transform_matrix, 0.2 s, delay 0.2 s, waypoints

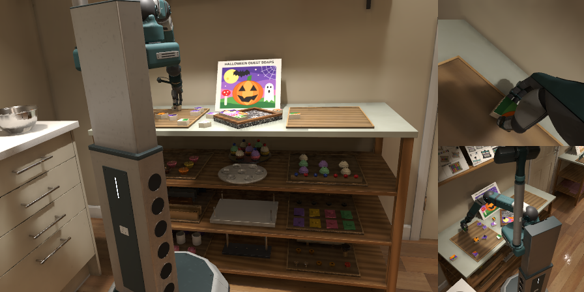R 599 383 36, -14 4 -99, 90 42 -11, 37, tips 15 20 124, 21 72 125, 4 72 125. Base. Camera -831 -954 402, 77 56 -31, 57 -82 -6
matrix: -0.408 0.902 -0.139 0.599 0.908 0.417 0.044 0.383 0.097 -0.108 -0.989 0.036; gripper: 0.037; thumb: 0.015 0.020 0.124; index: 0.021 0.072 0.125; middle: 0.004 0.072 0.125
base: 0.000 0.000 0.000

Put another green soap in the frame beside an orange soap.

matrix: -0.288 0.937 -0.195 0.596 0.947 0.309 0.087 0.369 0.142 -0.160 -0.977 0.076; gripper: 0.022; thumb: 0.016 0.028 0.123; index: 0.021 0.068 0.124; middle: 0.005 0.069 0.124
